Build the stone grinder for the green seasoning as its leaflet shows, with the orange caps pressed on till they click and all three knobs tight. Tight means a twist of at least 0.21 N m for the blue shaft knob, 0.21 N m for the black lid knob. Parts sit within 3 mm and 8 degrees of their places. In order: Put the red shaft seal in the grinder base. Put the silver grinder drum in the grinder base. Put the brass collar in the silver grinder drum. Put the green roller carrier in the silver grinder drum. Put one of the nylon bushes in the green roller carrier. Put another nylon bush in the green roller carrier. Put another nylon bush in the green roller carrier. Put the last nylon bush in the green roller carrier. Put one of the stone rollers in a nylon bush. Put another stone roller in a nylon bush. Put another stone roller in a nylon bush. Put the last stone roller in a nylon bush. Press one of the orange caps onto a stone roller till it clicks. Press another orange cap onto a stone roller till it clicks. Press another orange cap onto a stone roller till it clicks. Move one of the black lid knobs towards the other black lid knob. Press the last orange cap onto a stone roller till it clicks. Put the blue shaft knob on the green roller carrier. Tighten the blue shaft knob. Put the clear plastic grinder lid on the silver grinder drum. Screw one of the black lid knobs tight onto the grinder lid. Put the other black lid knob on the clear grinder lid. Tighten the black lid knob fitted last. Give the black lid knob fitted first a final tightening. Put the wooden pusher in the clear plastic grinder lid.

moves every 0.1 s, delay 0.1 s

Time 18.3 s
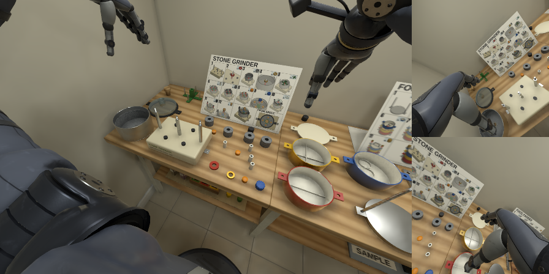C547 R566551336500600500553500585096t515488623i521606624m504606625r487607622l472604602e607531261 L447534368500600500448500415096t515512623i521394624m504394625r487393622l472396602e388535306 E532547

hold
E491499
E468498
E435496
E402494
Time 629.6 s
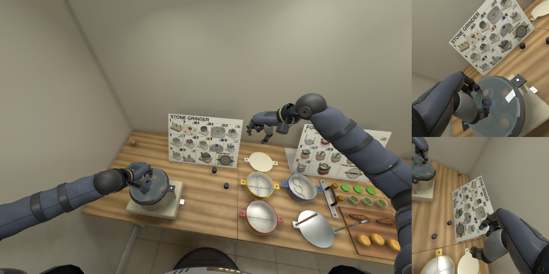C549 R551615350500600500428500570027t514518624i515575626m506544574r490540566l478539560e620588278 L438656323497600500475499403019t515476624i515430625m506455563r490457556l478458551e371586252 E500549

L501504499
L500503499
L500503500
L500503500
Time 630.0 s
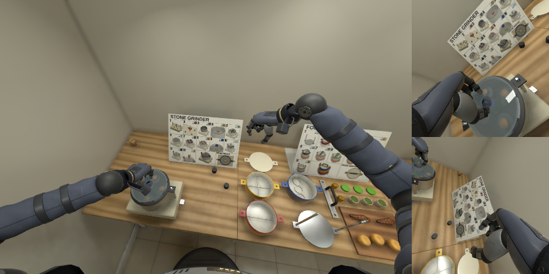C549 R551615350500600500428500570027t514518624i515575626m506544574r490540566l478539560e620588278 L438658323497600500475499403019t515476624i515430625m506455563r490457556l478458551e372587252 E500549

L500504500
L500504500
L500504500
L500499500
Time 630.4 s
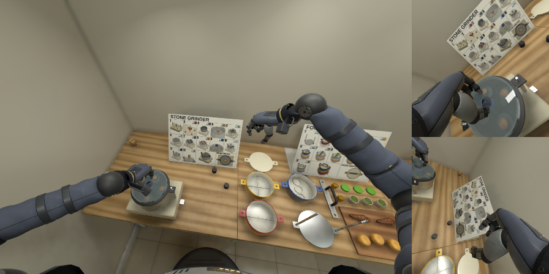C549 R551615350500600500428500570027t514518624i515575626m506544574r490540566l478539560e620588278 L438659323497600501475500403019t515476624i515431625m506455563r490457556l478458551e372588252 E500549

hold
hold
hold
hold
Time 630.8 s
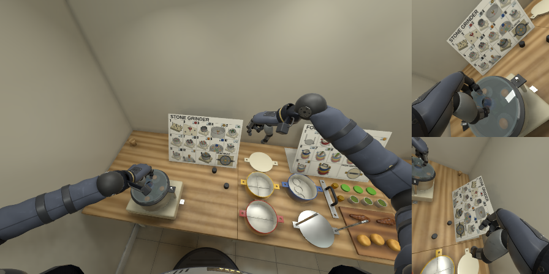C549 R551615350500600500428500570027t514518624i515575626m506544574r490540566l478539560e620588277 L438659323497600500475499403019t515476624i515431625m506455563r490457556l478458551e372588251 E500549

hold
L500501499t501489498i501510498
Lt501500500i500501500
Lt500501500i500499500
Lt500503500i500498500
Lt500504500i500497500
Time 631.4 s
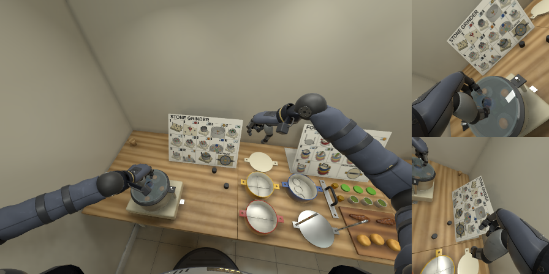C549 R551615350500600500428500570027t514518624i515575626m506544574r490540566l478539560e620588278 L438659323497600500475500403021t515478624i515429625m506455563r490457556l478458551e372588252 E500549

Lt500507500i500493500m500501503r500501502l500501501
Lm500501506r500504503l501502505
Lt500503500m500500506r500501505l500501503
Lm500500506r500501503l500502505
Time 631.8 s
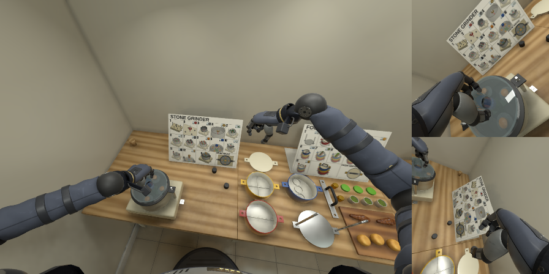C549 R551615350500600500428500570027t514518624i515575626m506544574r490540566l478539560e620588278 L438659323497600500475499403030t515484624i515423625m506456566r490459558l478459553e372588252 E500549

Lm500501505r500499505l500501504
Lm500501504
Lr500499503
Lm500500501r500500502l501500501
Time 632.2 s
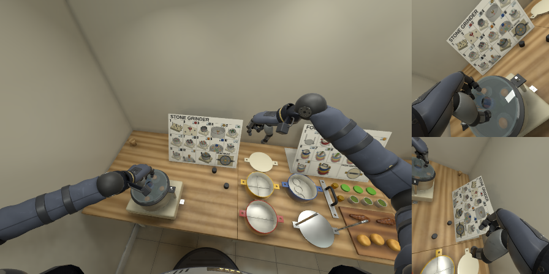C549 R551615350500600500428500570027t514518624i515575626m506544574r490540566l478539560e620588278 L438659323497600500475499403031t515485624i515421625m506456573r490459563l478461558e372588251 E500549

hold
Lr500501501
Lr500501501l500500501
hold
L500497500
L500492500
L500485500
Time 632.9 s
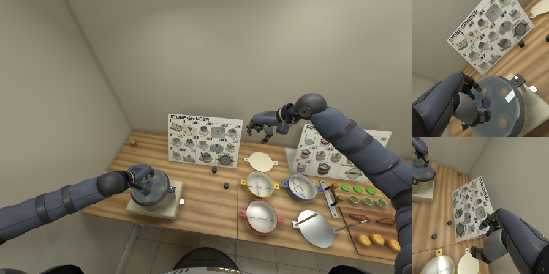C549 R551615350500600500428500570027t514518624i515575626m506544574r490540566l478539560e620588278 L438659323497600500475499403031t515485624i515421625m506456574r490460566l479461560e372588252 E500549

L500477501
L506474501500501500500
L516478501500502500500
L526486503500503499500
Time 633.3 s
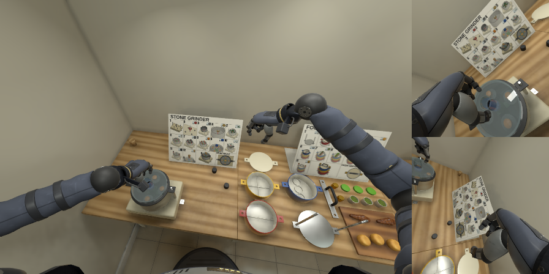C549 R551615350500600500428500570027t514518624i515575626m506544574r490540566l478539560e620588278 L439650323497600500475500403031t515485624i515421625m506456574r490460566l479461560e371585252 E500549

L535495504499504499500
L540501505499504499500
L542503506500504499500
L542503506500504499500
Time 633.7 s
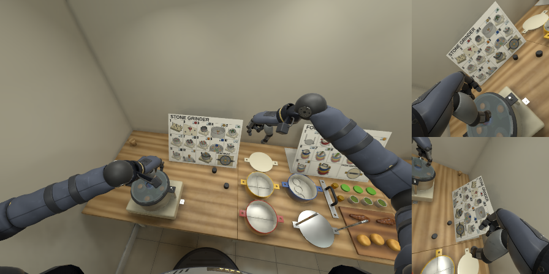C549 R551615350500600500428500570027t514518624i515575626m506544574r490540566l478539560e620588278 L453647324498600500470499405031t515485624i515421625m506456574r490460566l479461560e377593260 E500549

L541505505500504499500e527521523
L539510505500504499500
L537515506500503500500
L536519506500503500500
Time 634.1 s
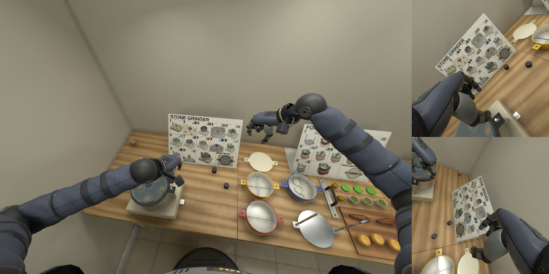C549 R551615350500600500428500570027t514518624i515575626m506544574r490540566l478539560e620588278 L471650327499600500464499407031t515485624i515421625m506456574r490460566l479461560e389604269 E500549

L536522506500503500500
L536523506500503500500
L535522506501502499500
L535522506501502499500
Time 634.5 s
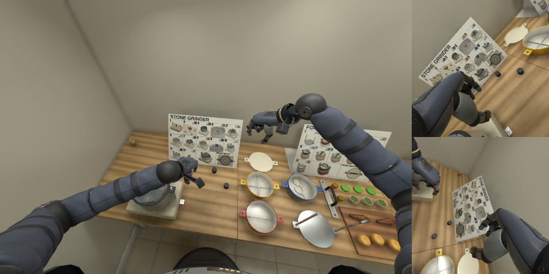C549 R551615350500600500428500570027t514518624i515575626m506544574r490540566l478539560e620588278 L487659330499600499460499408031t515485624i515421625m506456574r490460566l479461560e403612275 E500549

L535522505500502500500e532511509
L536521505500503500500e532509510
L536522506501503500500e533509508
L535522506501502500500
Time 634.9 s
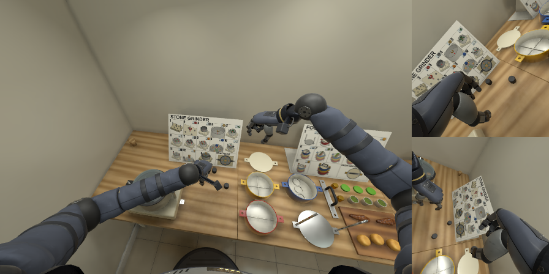C549 R551615350500600500428500570027t514518624i515575626m506544574r490540566l478539560e620588278 L502668333499600499457499410031t515485624i515421625m506456574r490460566l479461560e418618279 E500549

L534522507501502500500
L532524507500502499500
L528528507
L523529506
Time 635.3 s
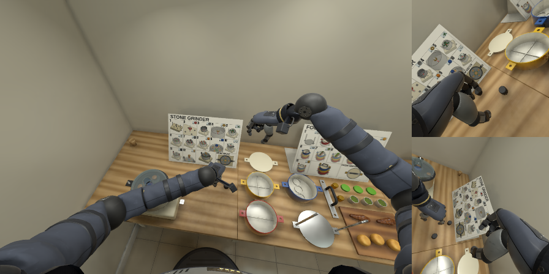C549 R551615350500600500428500570027t514518624i515575626m506544574r490540566l478539560e619588278 L518680336499600499453499411031t515485624i515421625m506456574r490460566l479461560e437621281 E500549

L519529505501500500500
L514524504
L509516502
L505509501
